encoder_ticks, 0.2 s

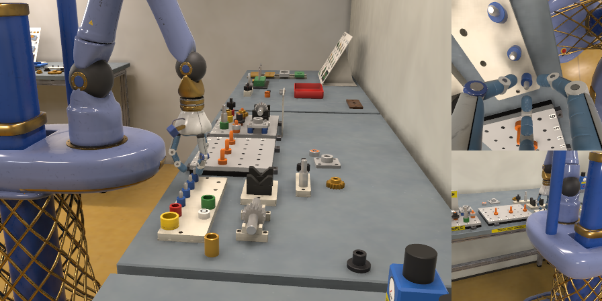R joints 13 13 3 143 -2 24 -138, 332 -46 40, 0 0 -100, -64 76 0, 34, tips 0 -25 147, 22 13 146, -22 13 146. Torso joints 529. Base. Camera 578 -1182 446, -14 94 -30, 99 14 -1
2191,2197,2084,3676,2031,2318,474,34,0,-25,147,22,13,146,-22,13,146,529,0,0,2048

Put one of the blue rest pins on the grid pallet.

2189,2210,2083,3677,2029,2303,479,34,0,-25,146,22,13,146,-22,13,146,529,0,0,2048
